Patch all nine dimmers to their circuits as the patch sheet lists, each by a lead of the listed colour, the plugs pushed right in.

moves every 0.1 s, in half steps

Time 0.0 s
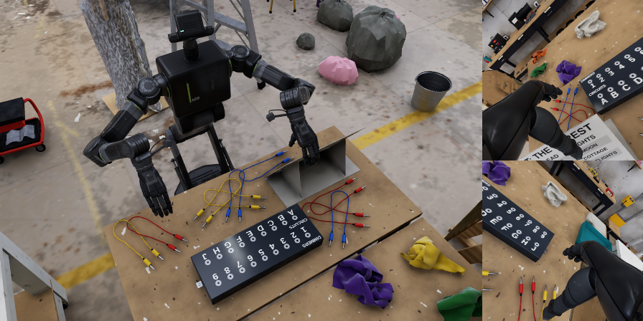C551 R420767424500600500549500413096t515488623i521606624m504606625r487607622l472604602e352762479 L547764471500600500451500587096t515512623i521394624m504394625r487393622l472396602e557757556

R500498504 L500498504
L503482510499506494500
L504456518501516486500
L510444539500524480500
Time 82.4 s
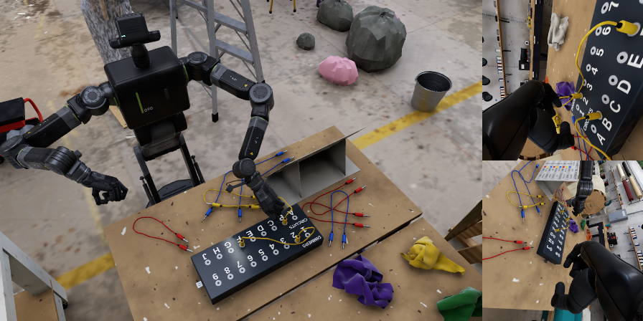C551 R380758415510591459598500522017t517525606i517569607m506543574r490540566l479539560e289740461 L525797431560579511482500598016t517475607i517431608m506456574r490459565l479461559e513734523

L511398549497518524500r500501501
L520402560498520522500
L523404566500524518500
L525408568501528514500e532460597
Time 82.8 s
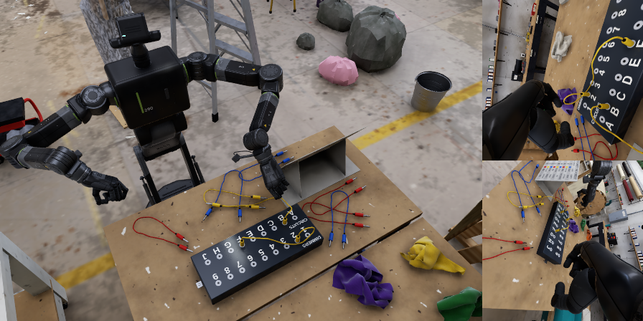C551 R380758415510591459597500522017t517525606i517569607m506543574r490540566l479539560e289740461 L527777442548587502496500600016t517475607i517431608m506456574r490460566l479461560e523725541

L525410568501532512500e524464592
L527412568501532510500
L523422562501530506500
L516446541500520504500
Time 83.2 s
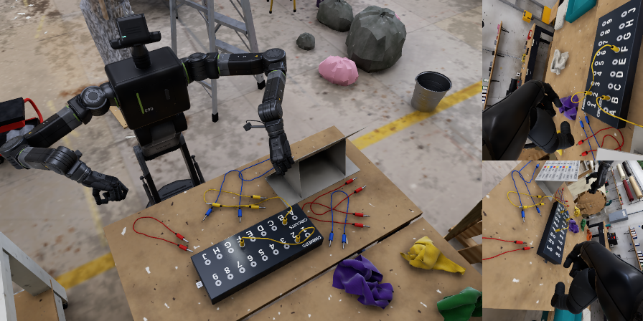C551 R380758415510591459597500522017t517525606i517569607m506543574r490540566l479539560e290741461 L532760454542590492517500598016t517475607i517431608m506456574r490460566l479461560e527720559

L508478515500508502500
L502498502
hold
hold
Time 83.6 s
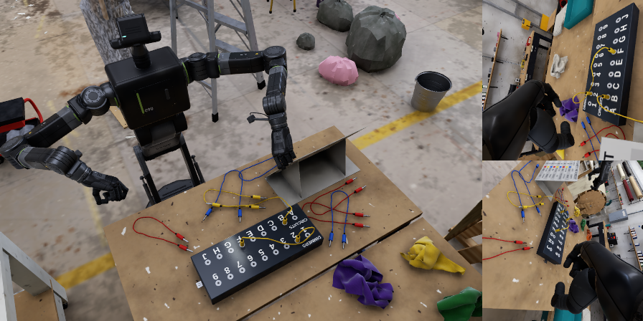C551 R380758415509591459597500522017t517525606i517569607m506543574r490540566l479539560e290741461 L532758456541591491521500598016t517475607i517431608m506456574r490460566l479461560e527720561

hold
hold
L500498504
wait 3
B503497500
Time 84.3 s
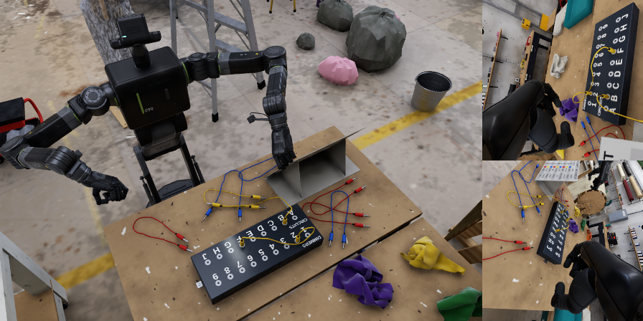C551 R380758415509591459597500522017t517525606i517569607m506543574r490540566l479539560e290741461 L533758456541591491521500598016t517475607i517431608m506456574r490460566l479461560e527720561

B512489500
B525479501
B534472502
B537469501
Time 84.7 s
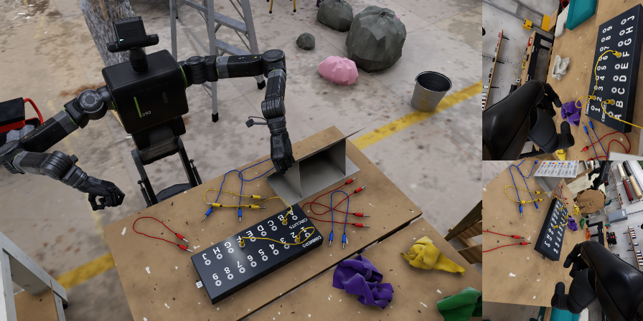C551 R378757406510590458597500522017t517525606i517569607m506543574r490540566l479539560e287741449 L531758447541591490520501598016t517475607i517431608m506456574r490460566l479461560e524720550

B532473501
B522482501
hold
hold
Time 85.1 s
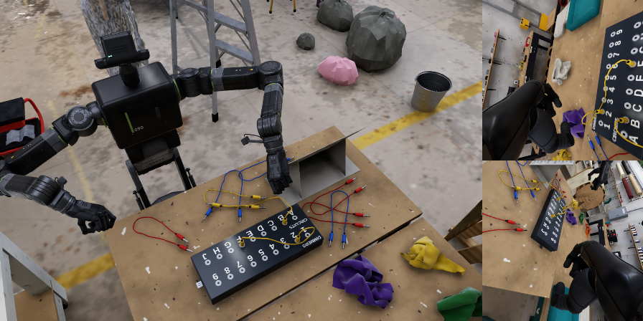C551 R375760389510591460597499523017t517525606i517569607m506543574r490540566l479539560e285740437 L527759431542591492520499598016t517475606i517431608m506456574r490460566l479461560e522720539

hold
hold
hold
hold
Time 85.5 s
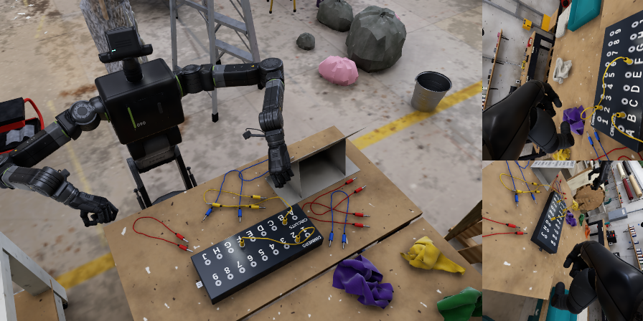C551 R377758393510590459597500523017t517525606i517569607m506543574r490540566l479539560e285741437 L528758435541591491520501598016t517475606i517431608m506456574r490460566l479461560e522720539

hold
hold
hold
hold
